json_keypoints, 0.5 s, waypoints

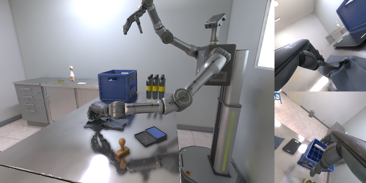R 696 140 612, 0 0 -100, 100 0 0, 114, tips 18 -13 147, 25 124 148, 5 125 149, -15 125 145, -33 123 122. L 820 579 62, 53 -25 -81, -73 34 -59, 0, tips 17 -49 148, 25 -61 150, 5 -56 149, -15 -57 145, -33 -60 130. Camera 386 1270 426, 23 -94 -25, -97 -24 -1
{"right": {"points": [696.5, 140.1, 732.4, 629.2, 139.8, 612.5, 763.4, 139.8, 612.2], "thumb": [17.7, -12.7, 147.0], "index": [25.1, 124.1, 148.4], "middle": [4.7, 124.6, 149.1], "ring": [-14.9, 125.1, 144.7], "little": [-33.4, 122.9, 122.4]}, "left": {"points": [756.2, 608.2, 158.6, 812.9, 581.9, 55.7, 827.6, 575.1, 67.5], "thumb": [16.7, -48.5, 148.2], "index": [25.1, -61.2, 149.9], "middle": [4.8, -56.3, 148.8], "ring": [-14.9, -56.9, 145.0], "little": [-33.2, -59.7, 130.2]}}

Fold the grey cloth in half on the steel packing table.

{"right": {"points": [696.5, 140.0, 732.3, 629.3, 139.9, 612.4, 763.5, 139.9, 612.2]}, "left": {"points": [756.3, 608.3, 158.6, 813.0, 582.0, 55.7, 827.7, 575.2, 67.5], "thumb": [22.9, -87.3, 128.2], "index": [22.7, -36.4, 139.0], "middle": [5.8, -46.8, 143.5], "ring": [-14.9, -57.7, 145.0], "little": [-33.0, -60.0, 130.2]}}
